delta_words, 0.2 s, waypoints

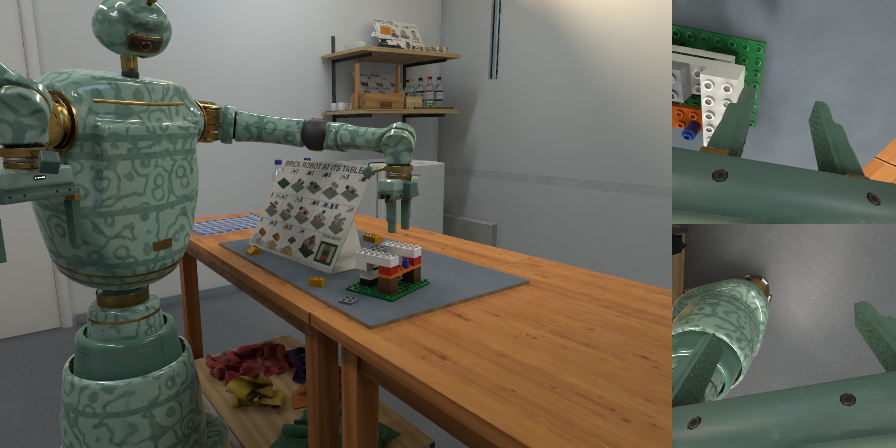R -465 181 750, 0 100 0, -46 0 -89, 110. L 153 256 1212, 1 100 -1, 68 0 73, 45. Base. Camera 386, 0 20 98, 100 1 0

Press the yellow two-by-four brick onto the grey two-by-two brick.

R right 0 L right 8 down 15 away 104 cw 2 B500500500
